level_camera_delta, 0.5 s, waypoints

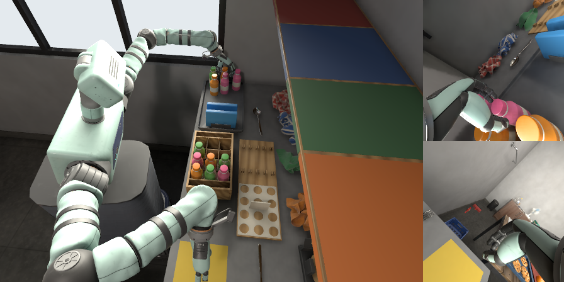R -16 703 125, -1 99 -14, -8 -14 -99, 11, tips 13 27 105, 18 51 105, 3 52 105. L 80 738 1066, 1 100 0, -98 1 18, 43, tips 13 -12 104, 18 -67 105, 4 -67 105. Base. Camera 1645, 1 77 63, 100 -1 0

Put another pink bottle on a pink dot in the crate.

R500500500500500500499t500500500i500500499 L500504498500500500501t500501500i500500500 B500500500
